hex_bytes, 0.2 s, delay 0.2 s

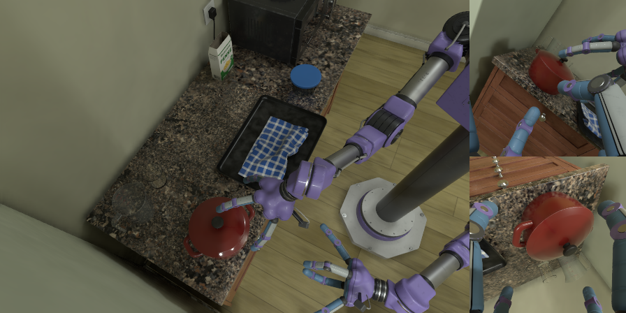R -9 936 295, -57 82 -4, -82 -57 -8, 195, tips 0 -109 179, 110 0 179, 0 110 179, -109 0 179. L 161 985 128, -94 15 32, -10 -98 17, 48, tips 0 35 178, 146 0 157, 0 -32 179, -146 0 157. Camera 2029, -6 88 47, 100 6 0

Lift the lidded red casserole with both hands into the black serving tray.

80080080080080080000880080080080080080080080080080080080080A8037FA800800800E638007EA7FA8008008008007D980C800800800
